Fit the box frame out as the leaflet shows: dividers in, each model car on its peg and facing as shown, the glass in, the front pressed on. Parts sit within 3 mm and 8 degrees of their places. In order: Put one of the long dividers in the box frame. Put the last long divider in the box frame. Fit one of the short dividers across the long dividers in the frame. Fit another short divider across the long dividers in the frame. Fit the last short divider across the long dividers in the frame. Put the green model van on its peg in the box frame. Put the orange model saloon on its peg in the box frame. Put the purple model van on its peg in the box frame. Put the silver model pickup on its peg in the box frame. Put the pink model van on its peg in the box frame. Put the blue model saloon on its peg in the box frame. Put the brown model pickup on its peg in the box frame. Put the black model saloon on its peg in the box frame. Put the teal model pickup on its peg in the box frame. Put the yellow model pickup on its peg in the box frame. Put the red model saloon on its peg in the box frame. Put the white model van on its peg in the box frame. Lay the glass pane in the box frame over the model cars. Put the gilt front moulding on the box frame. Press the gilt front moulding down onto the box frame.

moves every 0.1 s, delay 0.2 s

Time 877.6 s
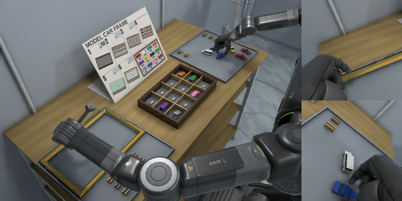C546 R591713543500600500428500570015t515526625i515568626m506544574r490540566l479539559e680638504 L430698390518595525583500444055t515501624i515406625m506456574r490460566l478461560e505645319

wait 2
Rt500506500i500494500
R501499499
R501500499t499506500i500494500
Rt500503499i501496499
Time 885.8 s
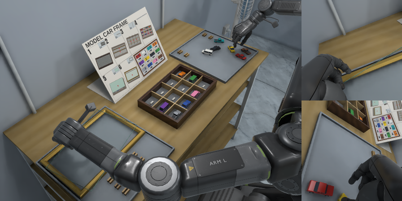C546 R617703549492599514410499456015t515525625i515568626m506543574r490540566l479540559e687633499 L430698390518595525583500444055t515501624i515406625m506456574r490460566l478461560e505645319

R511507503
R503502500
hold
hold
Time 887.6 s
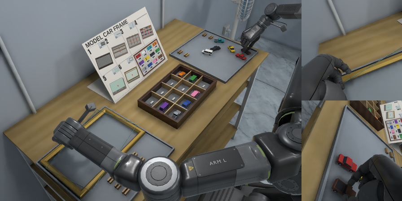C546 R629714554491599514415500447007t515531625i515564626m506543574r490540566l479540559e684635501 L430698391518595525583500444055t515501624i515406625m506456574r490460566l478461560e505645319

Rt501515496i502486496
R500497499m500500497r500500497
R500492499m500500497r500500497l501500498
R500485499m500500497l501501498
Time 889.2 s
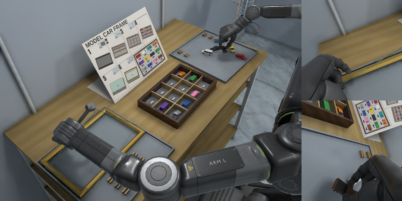C546 R591702540499599517401501489005t515533624i516562625m506545563r490542556l478542551e682635502 L430698391518595525583500444055t515501624i515406625m506456574r490460566l478461560e505645319

R462499450500521500500e472510512
R465498446501522501500e467513512
R470498442501522501500e461517512
R475498439500522501500
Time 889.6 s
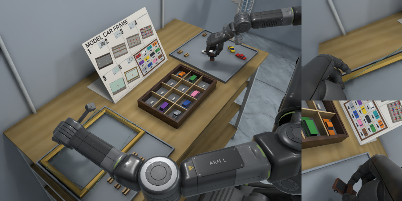C546 R574702523504599516401501516005t515533624i516562625m506545563r490543555l478542551e673640507 L430698390517595525583500444055t515501624i515406625m506456574r490460566l478461560e505645319

R480499438500522500500
R484501436500522500500
R490502445500519500500
R495503460500514500500
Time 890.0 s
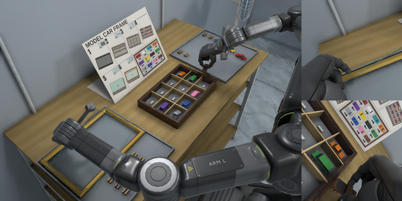C546 R562702496508599515412500547005t515533624i516562625m506545563r490543555l478542551e648650511 L430698390518595526583500444055t515501624i515406625m506456574r490460566l478461560e505645319

R498502478500508500500
R500501490
hold
R502500500500500499500
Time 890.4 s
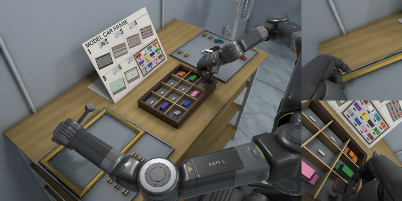C546 R560703481510599514421499561005t515533624i516562625m506545563r490543555l478542551e636656510 L430698390518595526583500444055t515501624i515406625m506456574r490460566l478461560e505645318

hold
hold
hold
hold
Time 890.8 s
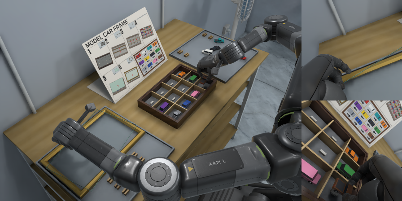C546 R560704481511598514421500562005t515534624i516562625m506545563r490543555l478542551e636656510 L430698390518595526583500444055t515501624i515406625m506456574r490460566l478461560e505645318

hold
R501500501
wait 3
R502504499499500503500
R503510498499500505500
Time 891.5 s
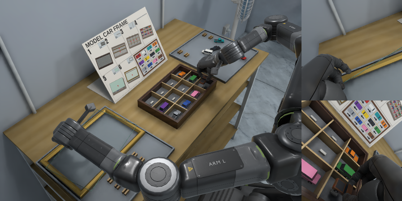C546 R560704482511598514421500562005t515533624i516562625m506545563r490543555l478542551e636656510 L430698390518595526583500444055t515501624i515406625m506456574r490460566l478461560e505645318

R503515498499500504500e507503499
R502516500
R501513500
R501511500
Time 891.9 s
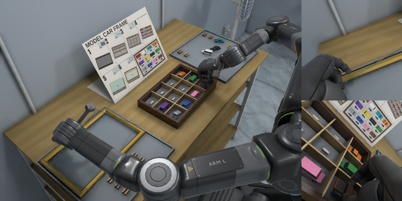C546 R560708481506599513421497562005t515534624i516562625m506545563r490543555l478542551e639657510 L430698390518595526583500444055t515501624i515406625m506456574r490460566l478461560e505645318

R501508499
R501506500
hold
hold
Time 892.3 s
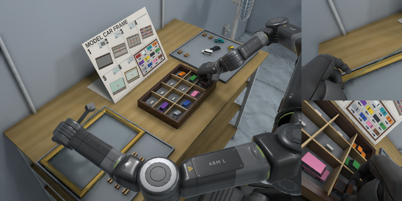C546 R560713481506599513421497562005t515534624i516562625m506545563r490543555l478542551e639659509 L430698390518595526583500444055t515501624i515406625m506456574r490460566l478461560e505645319

hold
Rt501506498i501493498
R501501500t501500500i500499500
Rt500499500i500501500
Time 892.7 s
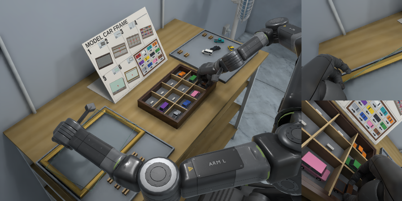C546 R560713481506599513421497562005t515534624i516563625m506545563r490543555l478542551e639659509 L430698390518595526583500444055t515501624i515406625m506456574r490460566l478461560e505645319

R501500499t500498500i500501500
Rt500497500i500502500
R501498500t500496500
R502492500t501491500i500505499m500500503r500498504l500499503
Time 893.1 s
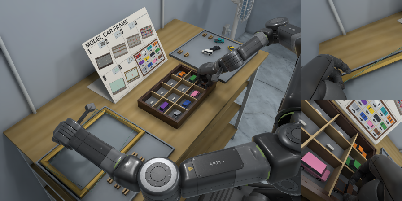C546 R560713481506599512421497562006t514534624i515565626m506545563r490543555l478542551e639659509 L430698390518595526583500444055t515501624i515406625m506456574r490460566l478461560e505645319

R502485500t501490500i500506499m500500505
R503476503500501501500t501490501i500503500m500500506r500498507l501498506
R505472510500502501500t500493501i500499501m500500506r500500504l501499504
R510478527499505501500t500499500m500500505r500500504l500500503
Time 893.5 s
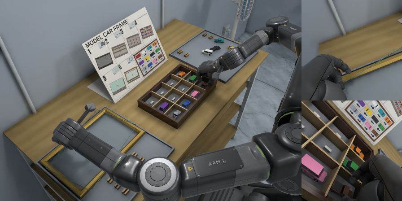C546 R560709481506599512421497562016t515526624i515570625m506544567r490541559l478541553e639658510 L430698390518595526583500444055t515501624i515406625m506456574r490460566l478461560e505645319

R516487545498508501500t500503500m500500502r500500502l500500502
R520495558497510501500m500500502r500500502
R523498563497511502500r500500502
R523499565498512502500l501500501
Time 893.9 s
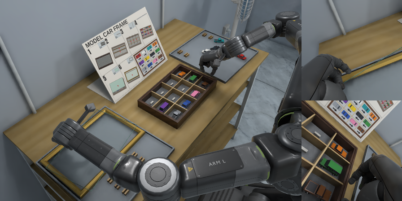C546 R565702494506599510427497568017t516524624i516568626m507544572r490541564l478540558e648652511 L430698390518595526583500444055t515501624i515406625m506456574r490460566l478461560e505645319

R523498566498512502500m500500501r500499501
R523498564498512502500r500499501
R524499565498512503500l500500501
R523500564498512503500
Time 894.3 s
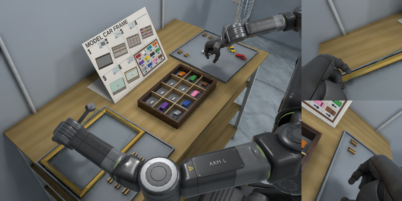C546 R573702519505600505438499579016t516525625i516568626m507544573r490541566l479539559e663646509 L430698390518595526583500444055t515501624i515406625m506456574r490460566l478461560e505645319

R523501564498512503500
R522508562498511503500
R521515558499510502500e498499501
R516517543500508502500
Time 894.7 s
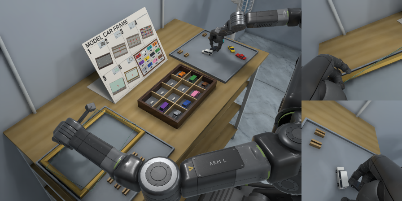C546 R583704548501600501454500589016t516525625i516568626m507544574r490540566l479539560e671642507 L430698390518595525583500444055t515501624i515406625m506456574r490460566l478461560e505645319

R510513526500505501500
R504508510
R501502502501501500500
R500499499
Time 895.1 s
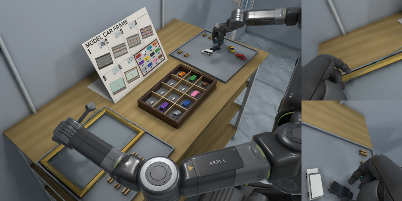C546 R588709561500600499461501592016t516525625i516568626m507544574r490540566l479539560e669643508 L430698391518595525583500444055t515501624i515406625m506456574r490460566l478461560e505645319

hold
hold
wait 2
R500498498
hold
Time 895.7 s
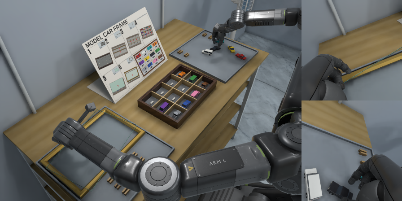C546 R588710561500600500461500592016t516525625i516568626m507544574r490540566l479539560e669643508 L430698390518595525583500444055t515501624i515406625m506456574r490460566l478461560e505645319

hold
hold
R500503499
R500506499
R500509499
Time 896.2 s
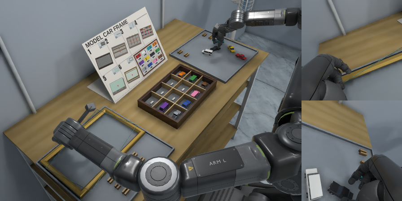C546 R588710561500600500461500592016t516525625i516568626m507544574r490540566l479539560e669643508 L430698390518595525583500444055t515501624i515406625m506456574r490460566l478461560e505645319

R501507499
R501504499
hold
R500499499
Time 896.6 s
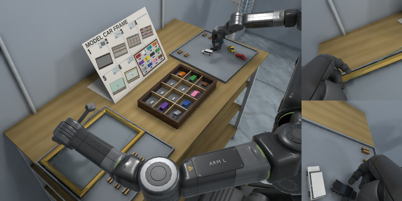C546 R588713561500600500461500592016t516525625i516568626m507544574r490540566l479539560e668644508 L430698391518595525583500444055t515501624i515406625m506456574r490460566l478461560e505645319

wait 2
Rt499505500i500493500
R500499499
R500500499t500505500i500493500
Rt500505500i500497499
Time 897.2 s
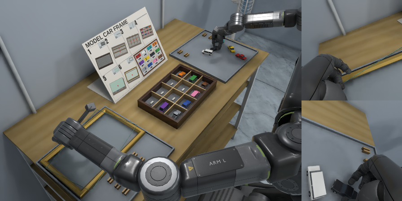C546 R588714561500600500461500592012t515528625i515565626m507544574r490540566l479539560e668644508 L430698390518595525583500444055t515501624i515406625m506456574r490460566l478461560e505645319

R501500499t501503499i501494498
R501500499t501508497i502489496m500499498r500500498l500500498
Rt501513496i502485495m500500497r500500497
R501497499t501514496m500500497r500500497l501500497
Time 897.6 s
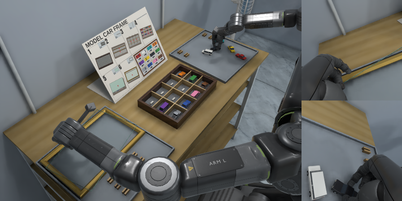C546 R588714561500600500461500592007t515530624i516561625m507544573r490540566l479539559e668644508 L430698390518595525583500444055t515501624i515406625m506456574r490460566l478461560e505645319

R500491499t501514496m500500497r500500497
R500484499m500500497r500500497l501501498
R499476497m500500497r500500497l500500498
R496471492500499500500
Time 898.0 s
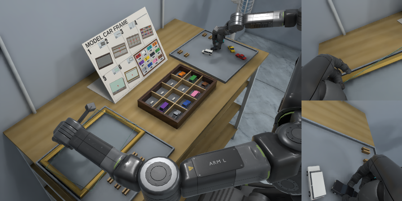C546 R587711561500600500461500592006t515530624i516560625m507544569r490540562l479540556e668644508 L430698391518595525583500444055t515501624i515406625m506456574r490460566l478461560e505645319

R487475477500496500500m500500497r500500497l500500498
R477483462500493500500
R470492450500491500500m500500497r500501497l500501498
R465497443500490500500
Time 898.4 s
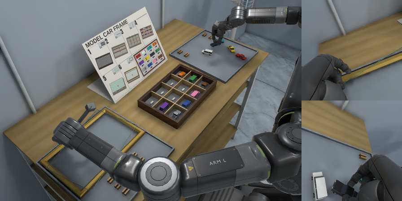C546 R584703555500600500458500591006t515531624i516560625m507544566r490540559l479540554e669642508 L430698390518595525583500444055t515501624i515406625m506456574r490460566l478461560e505645319

R465499441500490500500m500501497l500501498
R464499440499490500500r499501499e475508506
R465499441499490500500e471508506
R464499441500490500500
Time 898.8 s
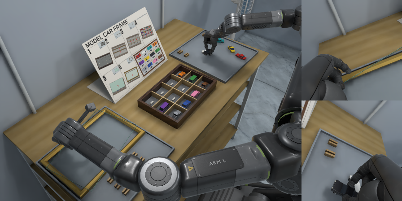C546 R569702530500600500445500584007t515531624i516560625m507545563r490541557l478541552e662645510 L430698390518595525583500444055t515501624i515406625m506456574r490460566l478461560e505645319

R465499441500490500500r500502499l500501499
R464498441500490500500
R465499441499490500500
R465499441500490500500e451512497
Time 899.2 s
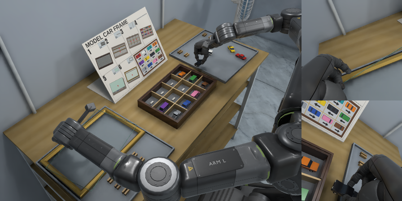C546 R556702510500600500435500576007t515531624i516560625m507545562r490542556l478542551e651649511 L430698390518595525583500444055t515501624i515406625m506456574r490460566l478461560e505645319

R466501442500490500500e450511494
R467502444500490500500e450512490
R474503456500492500500e460511490
R482503470500495500500e472507492
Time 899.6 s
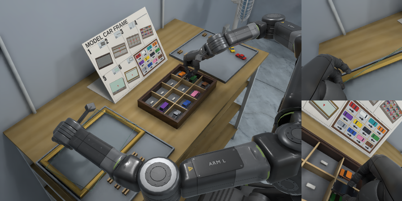C546 R540703484500600500424500565007t515531624i516560625m507545562r490543556l478542550e627656509 L430698390518595525583500444055t515501624i515406625m506456574r490460566l478461560e505645318

R492502485500497501500
hold
hold
hold
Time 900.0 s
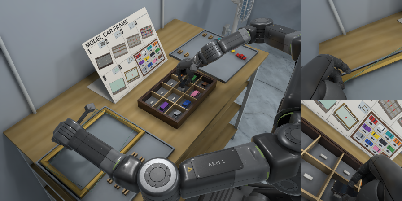C546 R535704476500600501421499561007t515531624i516560625m507545562r490543556l478542550e620658507 L430698390518595526583500444055t515501624i515406625m506456574r490460566l478461560e505645318

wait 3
R501499501
R502499502
hold
hold
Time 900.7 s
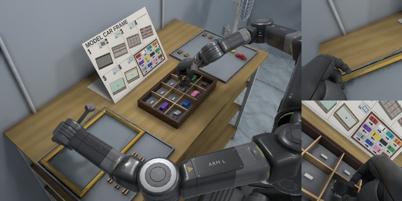C546 R535704476500600500421499561007t515531624i516560625m507545562r490543556l478542550e620658507 L430698390518595526583500444055t515501624i515406625m506456574r490460566l478461560e505645318

hold
R500505500500501502500
R501511500501501505500
R501516500
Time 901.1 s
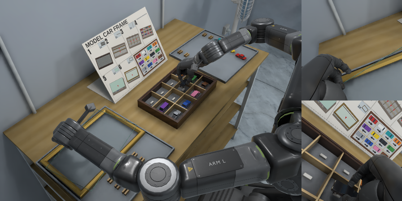C546 R535705476499600500421499561007t515531624i516560625m507545562r490543556l478542550e621658507 L430698390518595526583500444055t515501624i515406625m506456574r490460566l478461560e505645318

R501516500
R501514500
R501511500
R501507500
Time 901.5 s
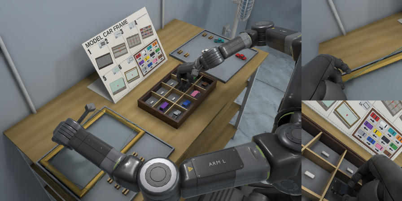C546 R535711476495600501422496562007t515531624i516560625m507545562r490543556l478542550e622662506 L430698390518595526583500444055t515501624i515406625m506456574r490460566l478461560e505645318

R501505500
hold
R501500500
hold
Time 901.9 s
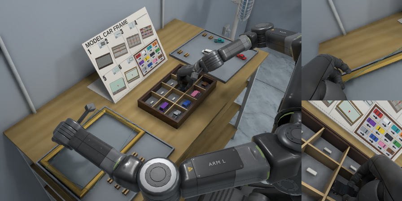C546 R535714476495600501422496562007t515531624i516560625m507545562r490543556l478542550e623663506 L430698390518595526583500444055t515501624i515406625m506456574r490460566l478461560e505645318

hold
R501500500t501507498i501493498
Rt500499500i500499500
Ri500501500
Rt500498500i500501500
Rt500498500i500502500
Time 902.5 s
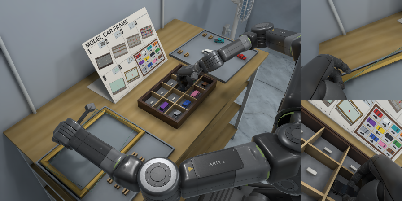C546 R535714477495600501422496562008t515530624i515560625m507545562r490543556l478542550e623663506 L430698390518595526583500444055t515501624i515406625m506456574r490460566l478461560e505645318

Rt500497500i500503500
Rt500494500i499505499
Rt500493500
Rt500492500i499507500
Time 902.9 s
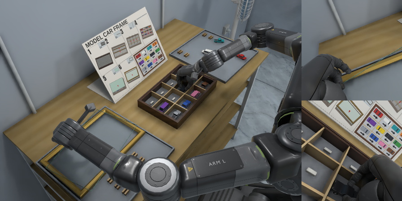C546 R535714477495600501422496562009t515530624i516561625m507545562r490543556l478542550e623663506 L430698390518595526583500444055t515501624i515406625m506456574r490460566l478461560e505645318

R501501500t500492501i499508501
Rt500491501
R501501500t500490502i499509502
R501500500t500489501i499510502
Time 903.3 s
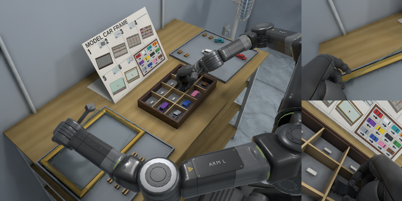C546 R535713476495600501422496562009t515529623i516561624m507545562r490543556l478542550e623663506 L430698390518595526583500444055t515501624i515406625m506456574r490460566l478461560e505645318

Ri499511502
R502496500t500488501i499512502
R502490500t500487502
R502482501t500487502i499511502
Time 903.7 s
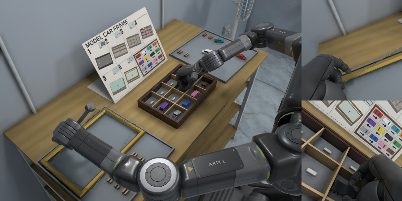C546 R535713477495600501422496562010t515529623i516562624m507545562r490543556l478542550e623663506 L430698390518595526583500444055t515501624i515406625m506456574r490460566l478461560e505645319

R504474504500502500500
R509473514500506500500i499504501e506485506
R518480529500512500500t500504500i500496499m500499503r500499502l500499501e517485508
R526490543499518499500t500509500i500494499m500499506r500497503l501497503e526488508
